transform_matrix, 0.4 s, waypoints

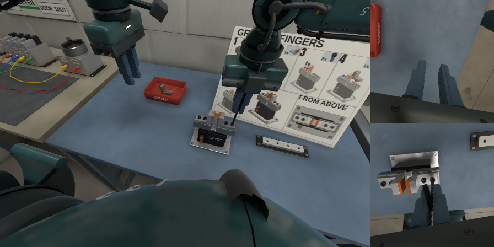R 401 -26 1022, 0 0 -100, 13 -99 0, 5. L 369 237 1081, 0 0 -100, -100 1 0, 20. Base. Head 17 50. Camera 102 22 1280, 62 19 -76, 29 -96 0
right matrix: 0.991 0.133 -0.003 0.401 0.133 -0.991 0.002 -0.026 -0.002 -0.002 -1.000 1.022; gripper: 0.005
left matrix: -0.006 -1.000 0.004 0.369 -1.000 0.006 0.001 0.237 -0.001 -0.004 -1.000 1.081; gripper: 0.020
base: 0.000 0.000 0.000
head: 0.296 0.870

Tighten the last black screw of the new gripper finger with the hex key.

right matrix: 0.677 -0.736 -0.003 0.400 -0.736 -0.677 0.000 -0.029 -0.002 0.002 -1.000 1.019; gripper: 0.000
left matrix: -0.010 -1.000 0.002 0.369 -1.000 0.010 -0.001 0.237 0.001 -0.002 -1.000 1.081
